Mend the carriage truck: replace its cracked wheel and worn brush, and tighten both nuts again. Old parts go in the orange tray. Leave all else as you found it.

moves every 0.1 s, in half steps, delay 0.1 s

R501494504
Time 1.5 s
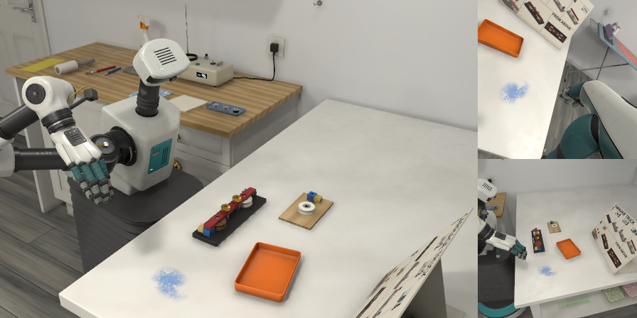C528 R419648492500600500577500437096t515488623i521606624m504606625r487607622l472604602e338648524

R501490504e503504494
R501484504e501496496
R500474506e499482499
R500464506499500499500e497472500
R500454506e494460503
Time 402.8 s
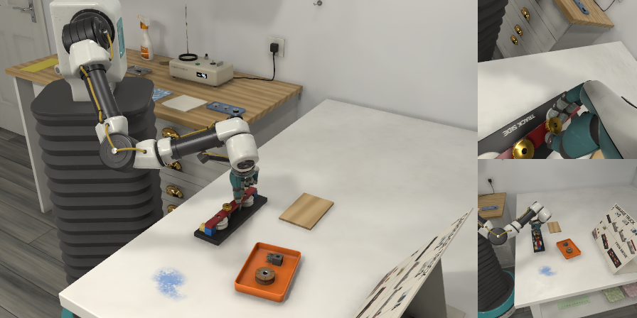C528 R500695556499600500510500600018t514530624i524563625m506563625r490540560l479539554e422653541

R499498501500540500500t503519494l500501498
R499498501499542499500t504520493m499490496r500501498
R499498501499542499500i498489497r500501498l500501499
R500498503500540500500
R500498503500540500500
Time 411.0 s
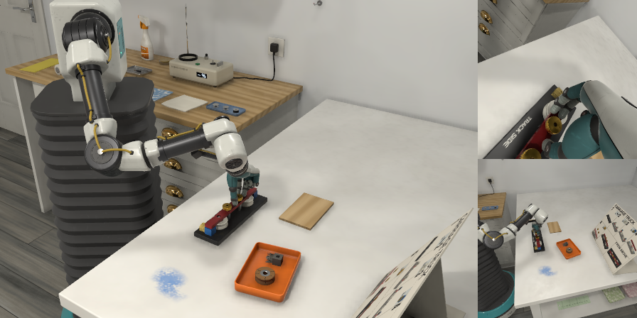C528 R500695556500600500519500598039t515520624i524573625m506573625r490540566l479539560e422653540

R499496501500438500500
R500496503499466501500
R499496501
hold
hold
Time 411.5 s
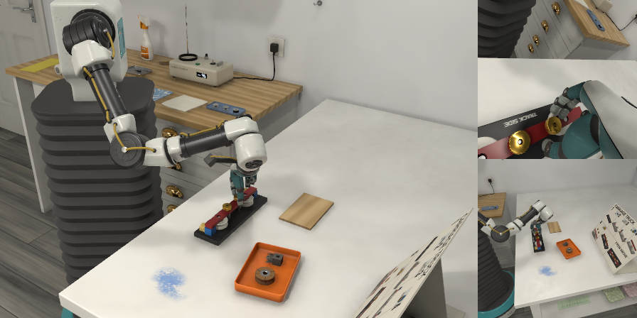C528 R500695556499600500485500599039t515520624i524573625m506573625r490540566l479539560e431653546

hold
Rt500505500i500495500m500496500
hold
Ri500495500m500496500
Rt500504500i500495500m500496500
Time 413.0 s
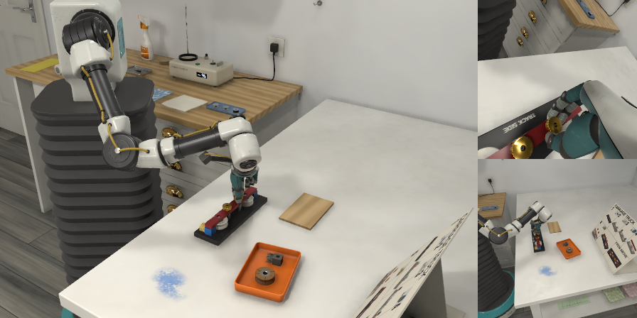C528 R500695556500600500504500600018t514531624i524563625m506564625r490540562l479539557e425653542

R499500501500534500500l501501498
R500498503500536500500t503513496i499493498r500500497l500500498
R500498503500540500500t504514496i499492498l500500498
R499498501500542500500t503513496i499493498r500501497l500500498
R499498501500542500500l500501498
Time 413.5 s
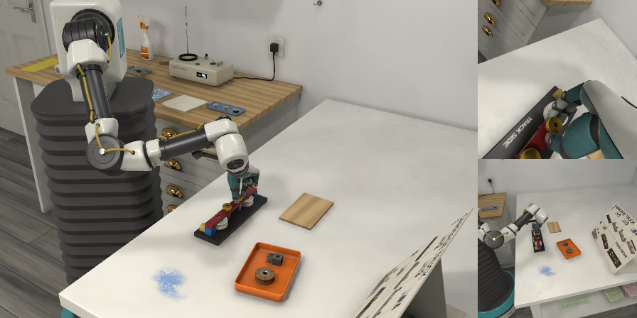C528 R500695556499600500536500593018t514530624i524563625m507564624r491540558l479540553e416652537

R499498501500540500500
R500498503499542499500t503512497r499501499l500501499
R500498503499542499500l500501499
R500498503499542499500r499501499
R500498503500542500500t503513496r500502499
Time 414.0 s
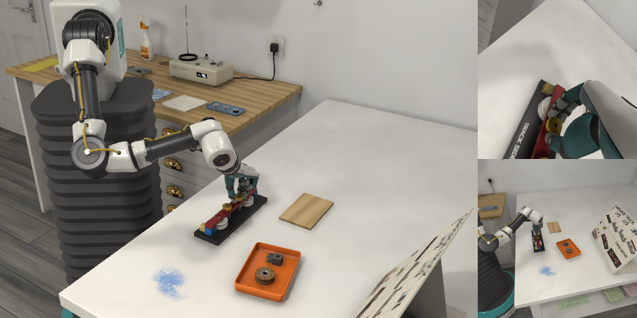C528 R500695556500600500565500576018t515530624i524563625m507563624r490542556l478541551e407652534

R500498503500542500500
R500498503500540500500
R500498503500540500500
R499498501500542500500
R500498503500542500500
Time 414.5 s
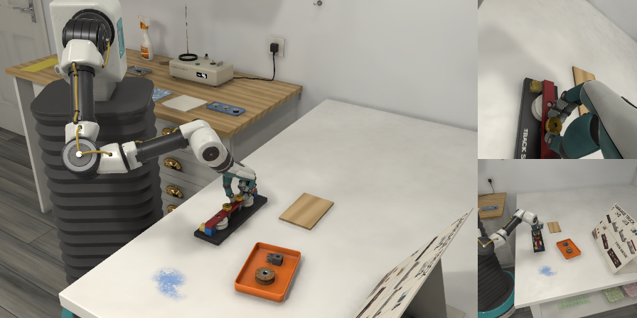C528 R500695556500600501587500549018t515530624i524563625m507563624r490543556l478541551e401655536

R500498503499542499500
R501498501499542499500i498492498
R501498501499542501500t503515496i498491498m499494498
R501498501499540501500t503517495i498490497m499493498
R500498503499542501500t502513497i498492498m500495499
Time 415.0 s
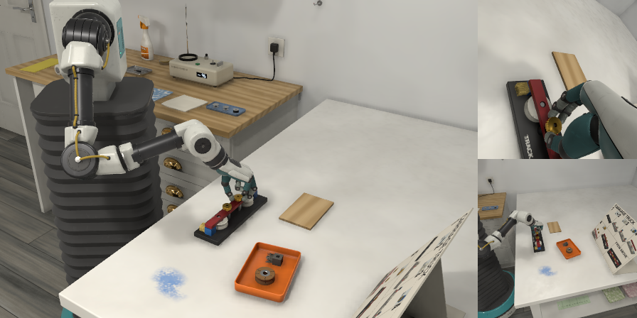C528 R500695556500600501599500516018t515530624i524563625m506563624r490543556l478541551e398661545

R500498503500542500500m500496499
R500498503500542500500t502515495i498491497m500495498
R501498501499542501500t502514496i499492497
R501498501499542501500t502513496m500496498
R501498501499540501500
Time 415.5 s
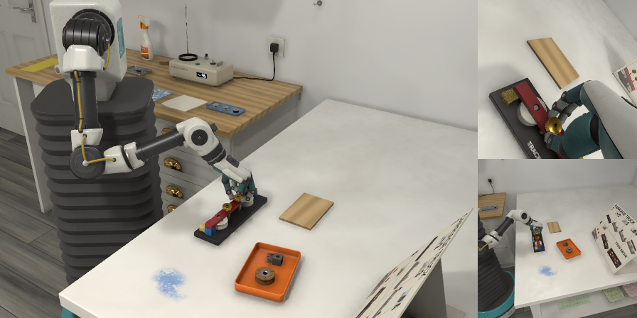C528 R500695556500600501598501481018t515530624i524563625m506563625r490543556l478541551e399668559

R501498501499540499500t502514496m500495498
R501498501497542500500t502513496m500496498
R500498500497542500500t502515496
R500498500499542501500t502517495i498492498m500495498
R500498500500540500500t502514496i498493498m500496499
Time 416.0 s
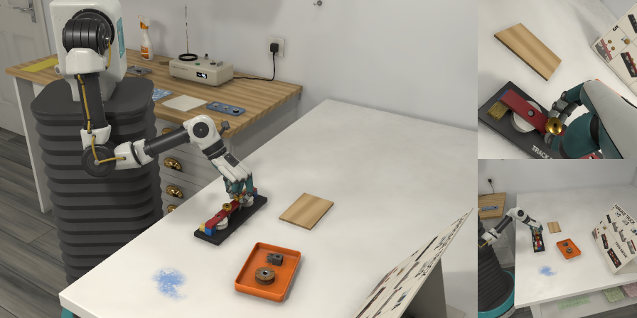C528 R500695556500600500586500449018t515530624i524563625m506563624r490543556l478541551e403672573

R500498500500542500500t502516495i498492497
R500498500500542500500t503518494i498491497m499494498
R500498500499542501500t503520493i498490497m499493497
R500498500499542501500
R501498499499542501500m500494498
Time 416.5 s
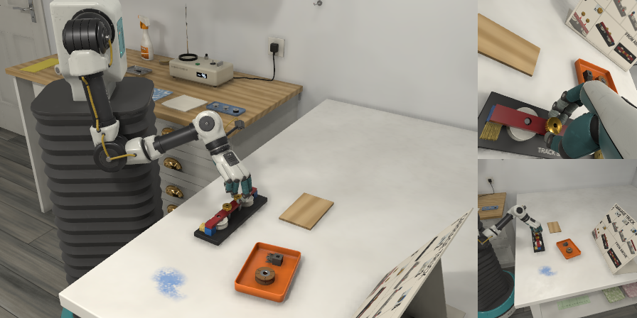C528 R500695556500600501563500423017t516530624i524563625m505562624r490543556l478541551e409673583

R501498499500542500500
R500498500500542500500
R500498500499542501500
R500498500499540501500
R500498500499540501500
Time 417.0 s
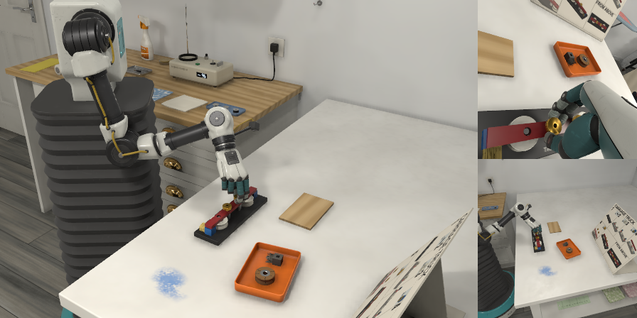C528 R500695556500600500533500406018t516530624i523562625m506562624r490543556l478541551e416672589

R500498500500542500500t501520493m500495498
R500498500500542500500
R500498500500540500500
R499498499500526500500
hold
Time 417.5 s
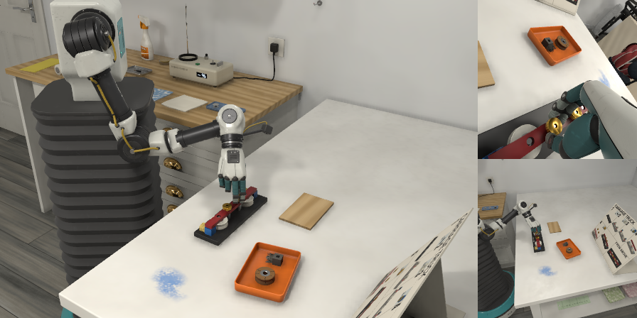C528 R500695556500600500502500400017t513530624i523562625m506562625r490543556l478541551e423670591

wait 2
Rt502510498i499495499m500497499
Rt499500500i500499500m500499500
Rt500498500i500502500m500502500
Rt500497500i500505500m500505500
Rt501492500i500511500m500510500r500499502l500499501
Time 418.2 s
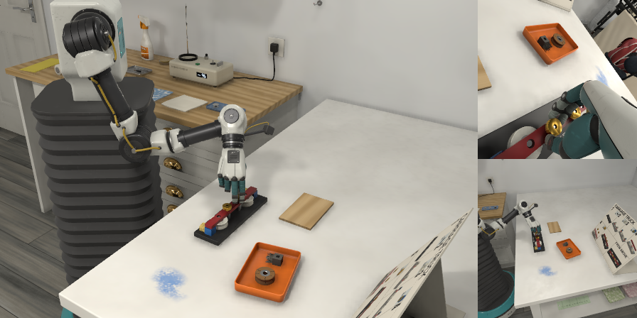C528 R500695556500600500501500400022t513527624i523563625m506563625r490543556l478541551e424670591

Rt501492500i500509500r500497503l501497503
Rt502492500r500499505l500498505
R500498503t501498500m501502501r500499503l500499503
Rt500501500r500500502l500500502
R500496503t500502500r500500502l501500502
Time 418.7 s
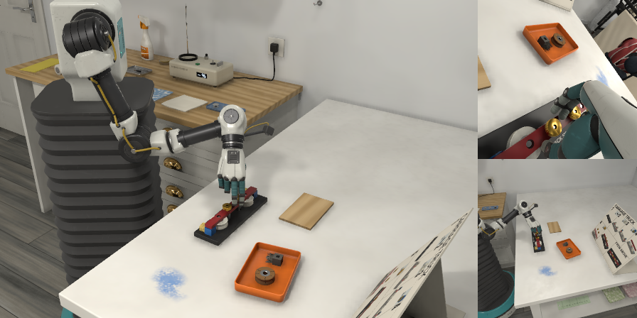C528 R500695556500600500501500400039t515519624i523573625m506572625r490541561l478539556e423670591

R499496501500486500500m500502500r500500502
R500496500500462500500r500500502l500500502
R499496501500440500500m500501500r500500502l500500502
R499496501500430500500r500500502
R497496503500428500500r500500502l500500501
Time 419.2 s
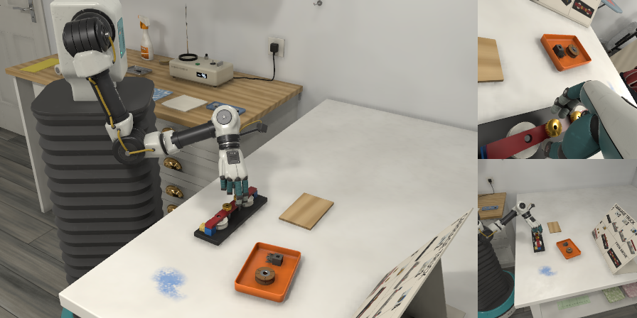C528 R500695556500600501534501406039t515520624i523573625m506574625r490541564l479539559e417672588

R497498503499428499500m500499500l500500501
R499498501499430499500r500499501
R499498501500430500500
R500496500501430499500
R500496503501428499500
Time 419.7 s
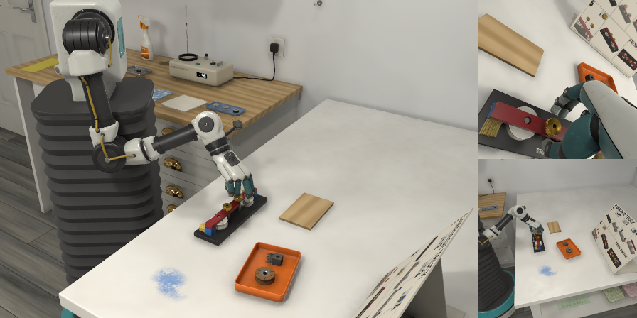C528 R500695556500600500581500441039t515520624i523573625m506573625r490540566l478539560e405673576

R500496503501430499500
R500498503500430500500
R499498501500430500500
R499496501500430500500
R499496501503442500500
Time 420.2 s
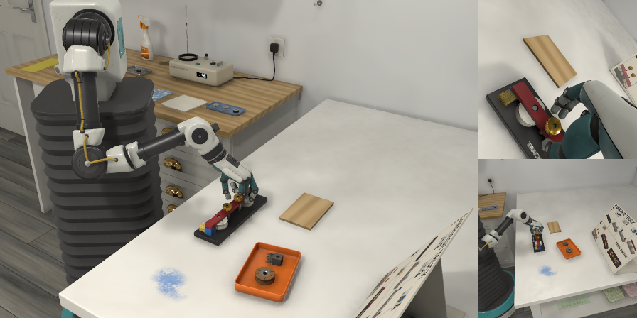C528 R500695556500600499600500496039t515520624i523573625m506573625r490540566l479539560e398666554

R500496503503468500500
hold
hold
hold
hold
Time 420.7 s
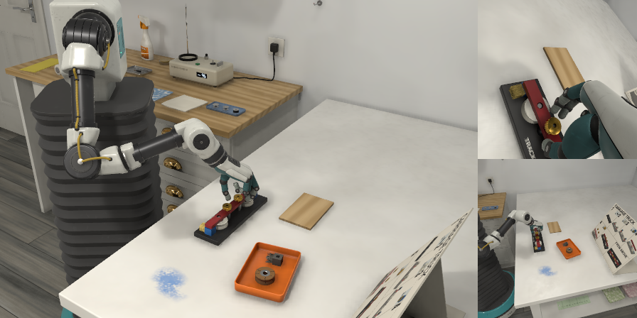C528 R500694556500600500599500510039t515520624i523573625m506573625r490540566l478539560e398663548

hold
R500500500
R501500501
R501500501
hold
hold
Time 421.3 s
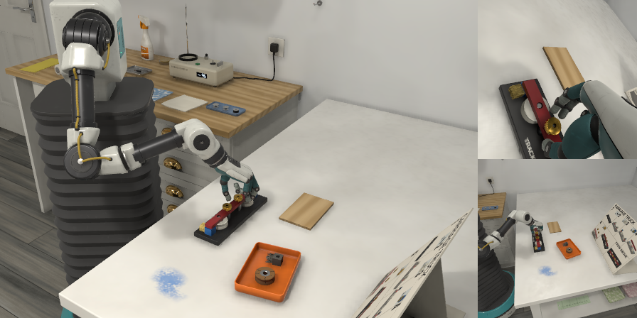C528 R500695556500600501600500510039t515520624i523573625m506573625r490540566l479539560e398663548

hold
Rt500504500i500496500m500495500
hold
Rt500504500i500496500m500495500
Rt500504500i500496500m500495500
Ri500496500m500495500
Rt500504500i500495500m500495500
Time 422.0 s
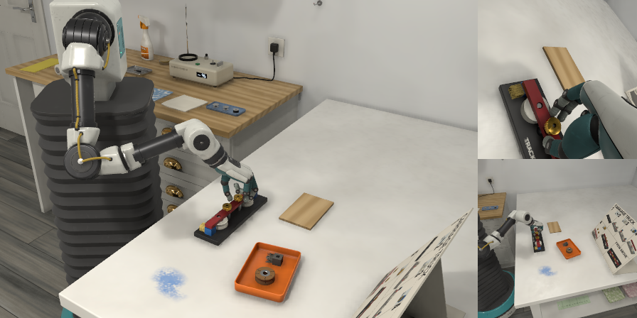C528 R500695556500600501600500510026t515525624i523567625m506566625r490540566l478539560e398663548

Rt500504500i500495500m500495500
Rt500504500i500495500m500495500
Rt500505499i500497499m500497499
Rt502519494i499492497m499492496r500501498l500501498
Rt503532487i498486494m499486492r500500497l501500497
Rt504534485i497484494m499484492r500500497l501501497
R500498503500506500500t504534485i497482494m499483492r500500497l501501497
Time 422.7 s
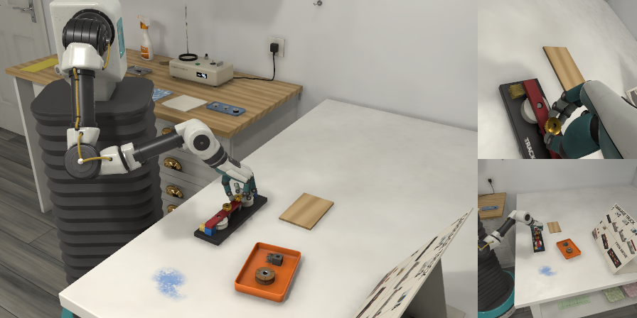C528 R500695556500600501600500510017t516530624i524563625m506561625r490540564l479539557e398663548

R500498503500514500500r500500497
R500498503500522500500i497482493m500484492r500500497l500500498
R501498501499526501500r500500497l500500498
R501498501499526501500
R501498501499526501500t503534485r500501498l500501498
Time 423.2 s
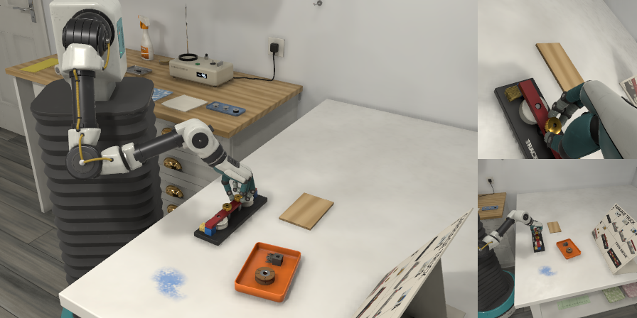C528 R500695556500600501600500495016t515530624i524562625m505560625r490540559l479540554e399666554

R500498503499526499500
R501498501499526499500
R501498501500528500500r499501498l500501499
R501498501499530501500
R501498501499532501500
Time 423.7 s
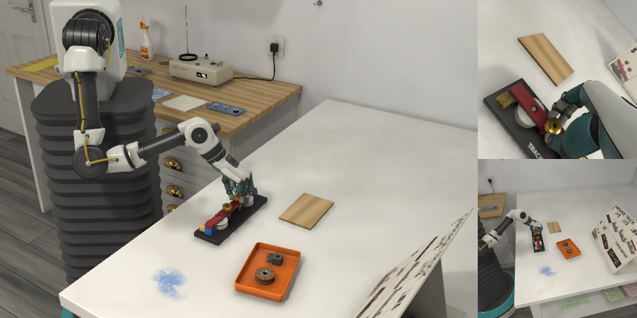C528 R500695556500600501596500473016t514530624i524562625m505560625r490542557l478542552e400670563

R501498501499532501500r500502499
R501498501500532500500
R501498501500532500500
R501498501500532500500
R501498501500532500500
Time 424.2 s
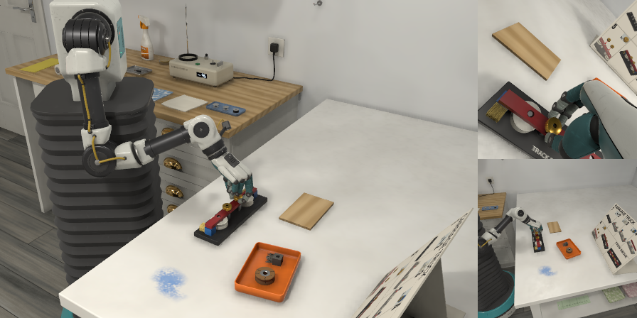C528 R500695556500600501586500449016t514530624i524562625m505560625r490543556l478542551e404672573

R501498501499534501500
R501498501499534501500
R501498501499532501500
R501498501499532499500
R501498501499532499500
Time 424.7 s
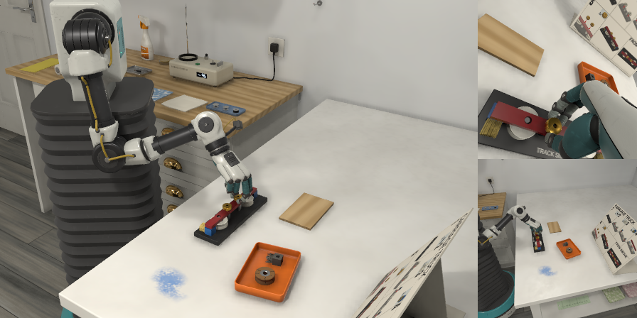C528 R500695556500600500569501427016t514530624i524562625m505560625r490543556l478542551e408673582

R501498501500532500500
R503498500500532500500
R503498500500532500500
R503498500500534500500
R501498501500534500500
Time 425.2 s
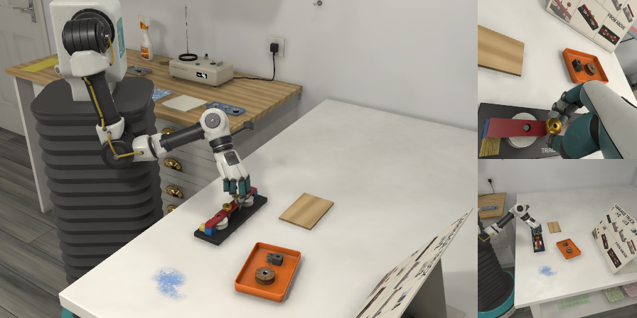C528 R500695556500600500547500412016t513530624i524561625m505560625r490543556l478542551e414672587

R501498501499532501500
R501498501499532501500t506535485m500485493
R501498501500532500500
R500498500500534500500
R501498499500532500500
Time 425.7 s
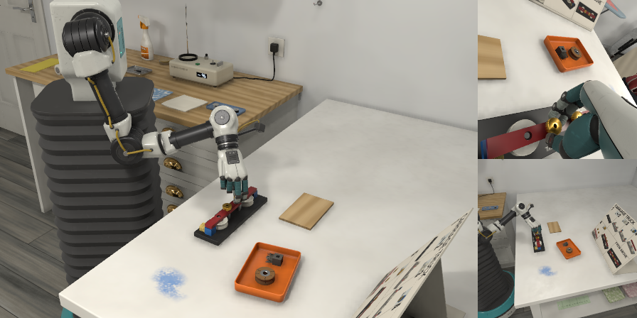C528 R500695556500600500521500402016t513530624i524561625m505560625r490543556l478542551e420671590

R503498500500532500500
R501498501500526500500
hold
R500498500t509535484m501484492
hold
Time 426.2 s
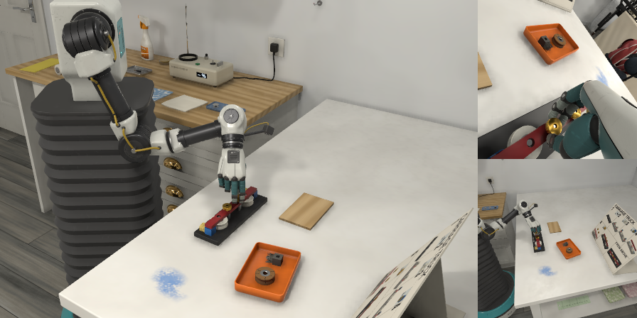C528 R500695556500600500501500400016t512530624i524561625m505560625r490543556l478542551e424670591

hold
Rt507527490i498487496m498488495
Rt502510498i499496499m499496499
Rt499499500i500501500m500501500
Rt499497500i499503500m501503500
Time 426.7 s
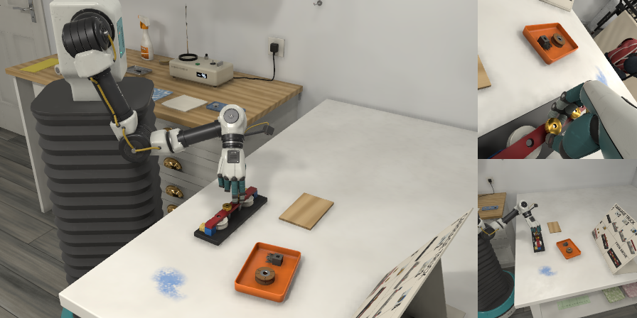C528 R500695556500600500501500400018t513529624i524562625m506561625r490543556l478542551e424670591

R501500501500500500500t500496500i500505500m500505500
Rt502491500i500512500m500513500r500498504l501498503
Rt503492500i500509500m500514500l500499503
Rt502496500m499513500r500498506l500498505
Rt501500500m499508500l500499503
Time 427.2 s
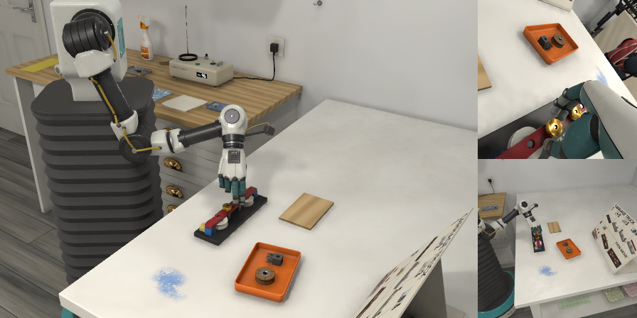C528 R500695556500600500501500400040t514519624i524573625m507574625r490541559l478541554e424670591

Rr500500504l500500503
Rm500501500r500500502l500500502
Rm500500501r500500502
R499496501500496500500m500499501r500499502l501499502
R499496501500474500500m500498501
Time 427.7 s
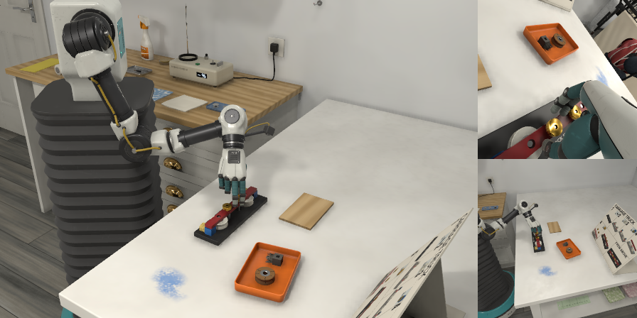C528 R500695556500600500501500400041t515520624i524573625m506579625r490541564l478540558e424670591

R499498501500450500500m501497501r500500501
R499498501500434500500m501497501
R499498501501430499500m501498501
R499496501501430499500m500498499
R497496503501434499500
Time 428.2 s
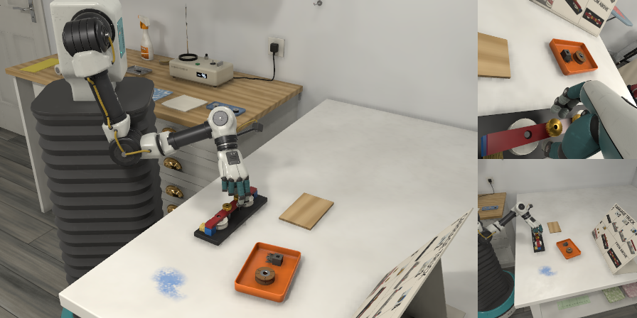C528 R500695556500600500544501410040t515520624i524574625m507575626r490540566l479539559e413673586

R500496503499456499500
R500496503
hold
hold
hold
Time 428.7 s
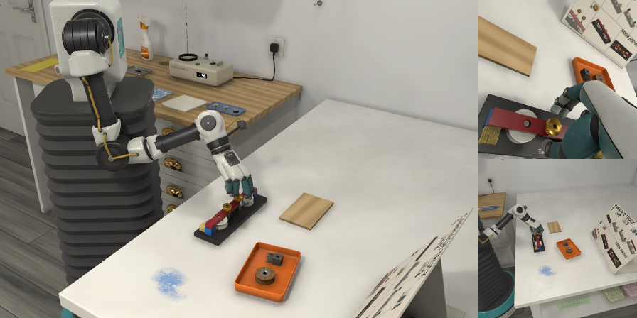C528 R500695556500600500565500424039t515520624i524574625m507574625r490540566l479539559e409673583

Rt500505500i500496500m500496500
hold
Rt500505500i500496500m500496500
Rt500504500i500496500m500496500
Rt500504500i500496500m500496500
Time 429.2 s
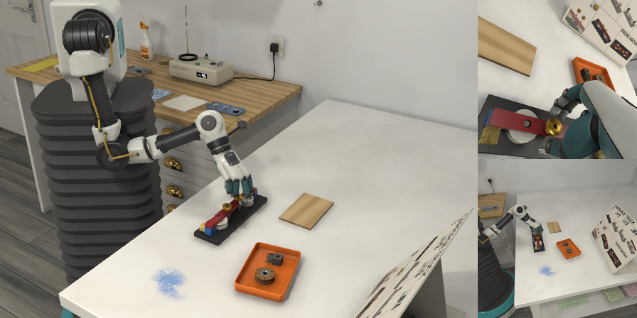C528 R500695556500600500565500424029t515525624i524569625m507569625r490540566l479539559e409673583

Rt500504500i500496500m500496500
Rt500499500i500496500m500496500
Rt500499499i500496500m500496500
Ri500496500m500496500
Ri500496500m500495500
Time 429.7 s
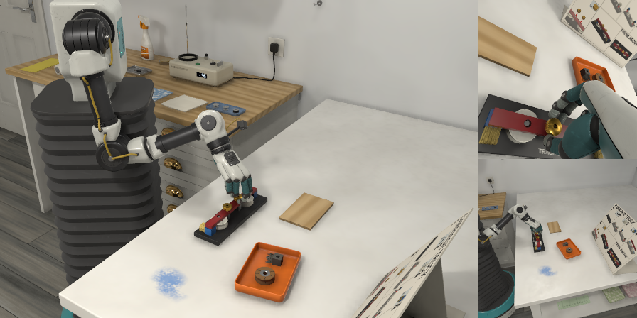C528 R500695556500600500565500424022t515525624i524562625m507562625r490540566l479539559e409673583

Rt501506499i499498499m500498499
R499498501500510500500t502521495i498491497m499491496r500500498l500500498
R497498503500518500500t504534487i497485494m499485492r500500497
R499496501500526500500t504536484i497482492m499484491r500500497l501500497
R500496500500526500500t504536484i497481492m499482491r500500497
R500496500500526500500r500500497l501500497
